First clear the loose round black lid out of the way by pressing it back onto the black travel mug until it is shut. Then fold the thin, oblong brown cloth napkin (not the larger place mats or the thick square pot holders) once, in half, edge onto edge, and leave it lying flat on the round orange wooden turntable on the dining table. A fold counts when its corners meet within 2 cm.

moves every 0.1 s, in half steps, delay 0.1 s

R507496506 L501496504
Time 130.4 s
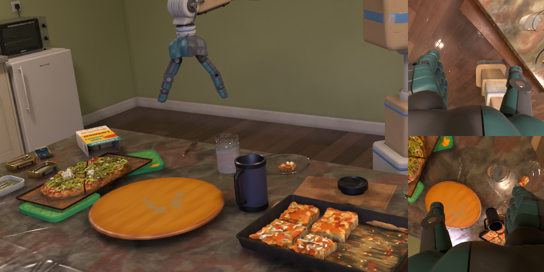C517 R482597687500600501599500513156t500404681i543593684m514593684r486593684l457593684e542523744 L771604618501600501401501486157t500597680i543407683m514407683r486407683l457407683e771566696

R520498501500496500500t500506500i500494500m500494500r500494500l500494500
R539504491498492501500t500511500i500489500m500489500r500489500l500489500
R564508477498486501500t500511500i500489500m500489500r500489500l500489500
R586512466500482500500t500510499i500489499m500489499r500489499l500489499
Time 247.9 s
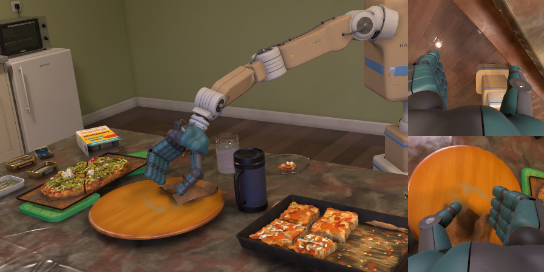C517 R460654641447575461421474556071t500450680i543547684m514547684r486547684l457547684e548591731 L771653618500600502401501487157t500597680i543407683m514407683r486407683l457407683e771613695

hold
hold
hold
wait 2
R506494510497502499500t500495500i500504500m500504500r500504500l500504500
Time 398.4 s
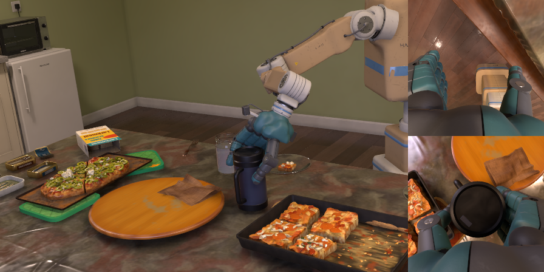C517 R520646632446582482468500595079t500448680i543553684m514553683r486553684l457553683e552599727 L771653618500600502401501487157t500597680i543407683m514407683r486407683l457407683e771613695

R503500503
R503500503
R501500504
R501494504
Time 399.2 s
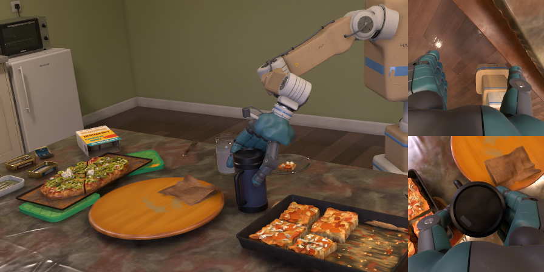C517 R520647632446582482468500595079t500448680i543553683m514553683r486553683l457553683e552599727 L771653618500600502401501487157t500597680i543407683m514407683r486407683l457407683e771613695

hold
R501496504t500521497i500490499m500490499r500490499l500490499
Rt500509500i500496500m500496500r500496500l500496500
Rt500499500i500501500m500501500r500501500l500501500
Rt500499500
Rt500499500i500502500m500502500r500502500l500502500
Rt500499500i500503500m500502500r500503500l500502500
Rt500496500i500505500m500505500r500505500l500505500
Rt500487500i500510500m500510500r500512500l500510500
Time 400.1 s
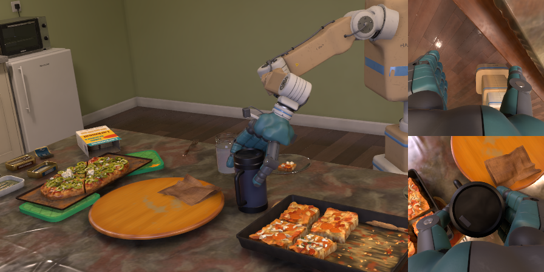C517 R520647632446582482468500595085t500445680i543555684m514555684r486555684l457555684e552599727 L771653618500600502401501486157t500597680i543407683m514407683r486407683l457407683e771613695

Rt500479500i500514500m500514500r500515500l500514500
Rt500482500i500513500m500513500r500513500l500513500
Rt500489500i500507500m500507500r500507500l500507500
hold
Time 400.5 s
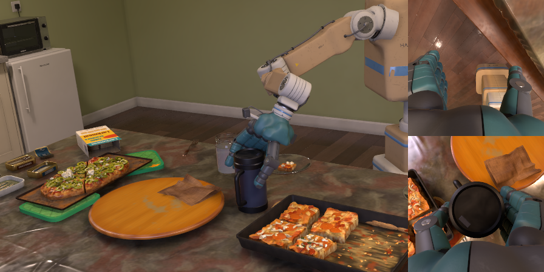C517 R520647632446582482468500595114t500429681i543569684m514569684r486569684l457569684e552599728 L771653618500600502401501487157t500597680i543407683m514407683r486407683l457407683e771613695

hold
hold
R501476504501500497500t500497500i500503500m500503500r500503500l500503500
R502458506502500495500
R502440506503500492500t500497500
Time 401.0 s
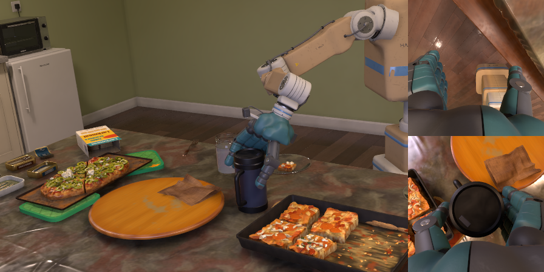C517 R520644632447583483468500595119t500426681i543571684m514571684r486571684l457571684e551596727 L771653618500600502401501487157t500597680i543407683m514407683r486407683l457407683e771613695

R500432506503500490500
R498426507504500488500
R500424506504498488500
R500426506504498488500
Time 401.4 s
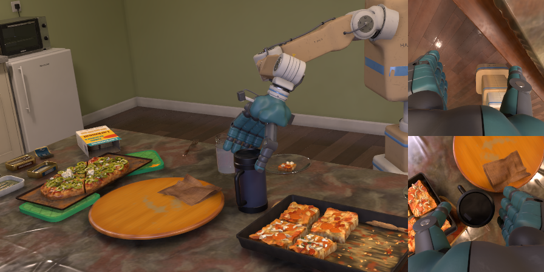C517 R520631633454587485468500595123t500424681i543573684m514573684r486573684l457573684e548584726 L771653618500600502401501487157t500597680i543407683m514407683r486407683l457407683e771613695

R500432504505500490500
R498444505503500492500
R500458504502500493500
R500476504
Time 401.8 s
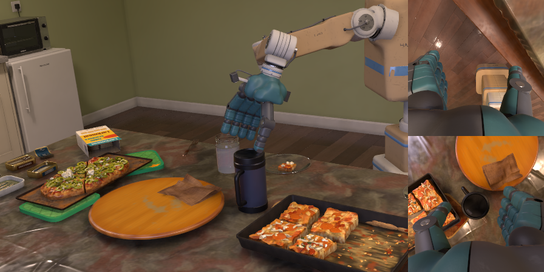C517 R520619633460591487468500595123t500424681i543573684m514573684r486573684l457573684e548578723 L771653618501600502401501486157t500597680i543407683m514407683r486407683l457407683e771613695

hold
hold
hold
R502496506
hold
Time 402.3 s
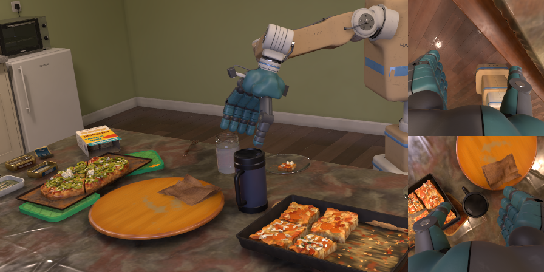C517 R520617633462591487468500595123t500424681i543573684m514573684r486573684l457573684e548577723 L771653618500600502401501487157t500597680i543407683m514407683r486407683l457407683e771613695

R502496506
R503496507
hold
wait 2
R490496506497502499500t500501500
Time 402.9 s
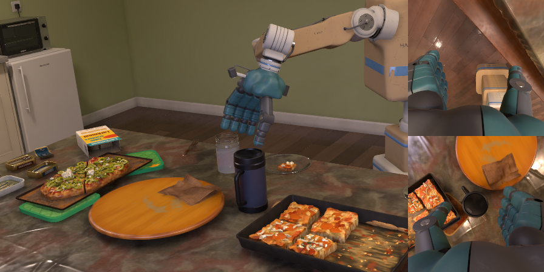C517 R520617633461591487468500595123t500424681i543573684m514573684r486573684l457573684e548577723 L771653618500600502401501487157t500597680i543407683m514407683r486407683l457407683e771613695

R476496510493506498500t500504500i500499500m500499500r500499500l500499500
R468496512490508497500t500501500
R469496514490510497500t500504500i500496500m500496500r500496500l500496500
R463496515488512498500t500504500i500496500m500496500r500496500l500496500
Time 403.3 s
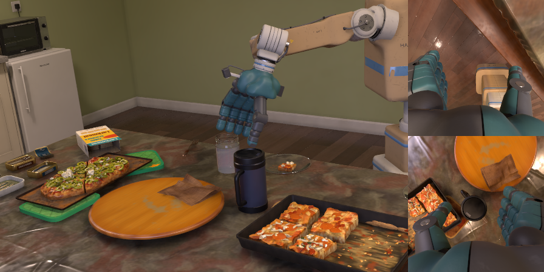C517 R515617634462591484472505596121t500426681i543572684m514572684r486572684l457572684e546572727 L771653618500600502401501487157t500597680i543407683m514407683r486407683l457407683e771613695

R455498516486512497500t500507500i500493500m500493500r500493500l500493500
R451496517486514497500i500498500m500498500r500498500l500498500
R449494518486514497500t500506500i500498500m500498500r500498500l500498500
R451496517486514497500t500501500i500499500m500499500r500499500l500499500
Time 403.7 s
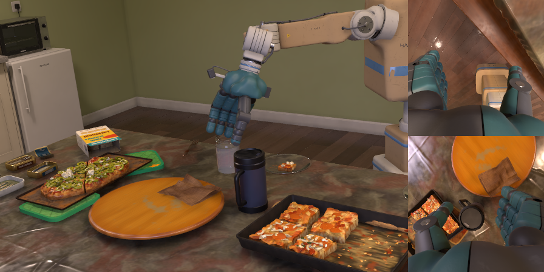C517 R505617636463591480482515597110t500431681i543567684m514567684r486567684l457567684e545566732 L771653618500600502401501487157t500597680i543407683m514407683r486407683l457407683e771613695

R452498519484514498500t500505500i500493500m500493500r500493500l500493500
R453500518484514498500t500510500i500489500m500489500r500489500l500489500
R456502520486514497500t500511500i500489500m500489500r500489500l500489500
R460508518486514497500t500501500i500500499m500500499r500500499l500500499
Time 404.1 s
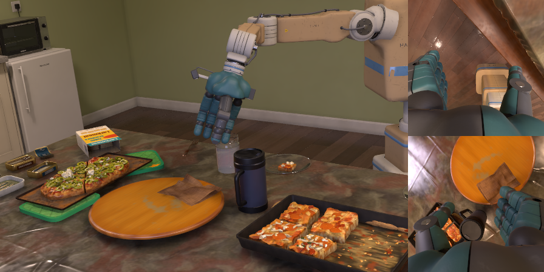C517 R494618639463589474493526596098t500436681i543560684m514560684r486560684l457560684e544561736 L771653618500600502401501487157t500597680i543407683m514407683r486407683l457407683e771613695

R462510517486516497500t500507500i500498500m500498500r500498500l500498500
R465516516486516497500t500502500i500498500m500498500r500498500l500498500
R469522514486514497500t500507500i500491500m500491500r500491500l500491500
R472526515484514498500t500505500i500495500m500495500r500495500l500495500
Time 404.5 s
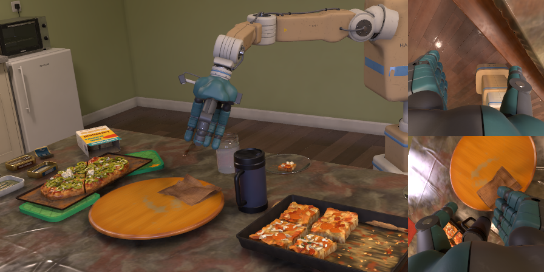C517 R485622640462587469505535593090t500441681i543557684m514557684r486557684l457557684e544562738 L771653618500600502401501487157t500597680i543407683m514407683r486407683l457407683e771613695

R474526515485514500500t500507500i500498500m500498500r500498500l500498500
R475526514487514499500t500501500i500498500m500498500r500498500l500498500
R477528513486514497500t500506500i500493500m500493500r500493500l500493500
R477530513486514497500t500510500i500488500m500488500r500488500l500488500
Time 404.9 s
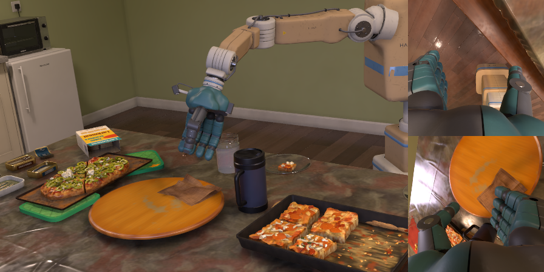C517 R478629642461584464516545588081t500446681i543552683m514552683r486552683l457552683e543565740 L771653618500600502401501487157t500597680i543407683m514407683r486407683l457407683e771613695

R477528513486514497500t500505499i500499500m500499500r500499500l500499500
R481528512484516498500t500513498i500496499m500496499r500496499l500496499
R483524511484516498500t500503500i500497500m500497500r500497500l500497500
R487524510486514497500t500507500i500489500m500489500r500489500l500489500
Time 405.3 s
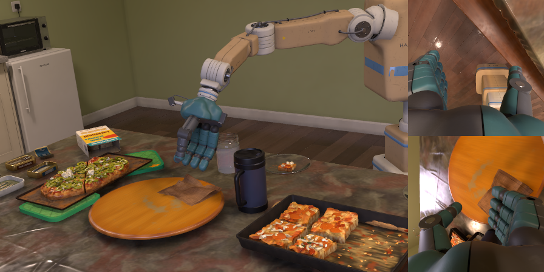C517 R473637643458581459527554580066t500454680i543546683m514546683r486546683l457546683e543571742 L771653618500600502401501487157t500597680i543407683m514407683r486407683l457407683e771613695

R490522508486514497500t500506500i500488500m500488500r500488500l500488500
R495520509486514497500t500503500i500499500m500499500r500499500l500499500
R495518510487514499500t500509499i500499500m500499500r500499500l500499500
R497518510487514499500t500502500i500498500m500498500r500498500l500498500
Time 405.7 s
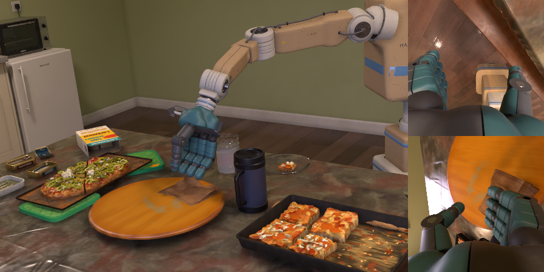C517 R470643644456578455537561570053t500459680i543537683m514537683r486537683l457537683e543575744 L771653618500600502401501487157t500597680i543407683m514407683r486407683l457407683e771613695

R499518509486514497500t500506500i500492500m500492500r500492500l500492500
R499516509486514497500t500510500i500489500m500489500r500489500l500489500
R498514507486514497500t500505500i500499500m500499500r500499500l500499500
R500512506488512498500t500500501i500499500m500499500r500499500l500499500
